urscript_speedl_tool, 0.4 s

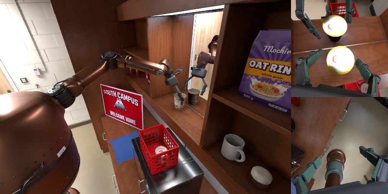R -142 720 -38, 0 100 0, -36 0 -93, 138. L 225 495 875, 45 89 1, 1 0 -100, 124. Camera 1885, -3 49 87, 100 7 0

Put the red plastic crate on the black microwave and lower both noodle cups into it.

speedl(in_tool([0.000, 0.000, 0.000, 0.00, 0.00, 0.00]), a=5) # right
rq_move(0) # right
speedl(in_tool([0.000, 0.001, -0.001, 0.00, 0.00, 0.00]), a=5) # left
rq_move(99) # left
